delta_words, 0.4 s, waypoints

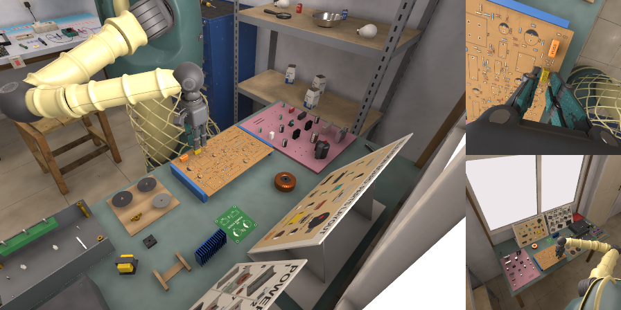R -126 546 666, 0 100 0, -69 0 73, 21. Base. Camera 629, 0 68 74, 100 0 0

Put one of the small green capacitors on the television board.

R right 134 up 6 away 88 tipaway 0 open 5 B500500500
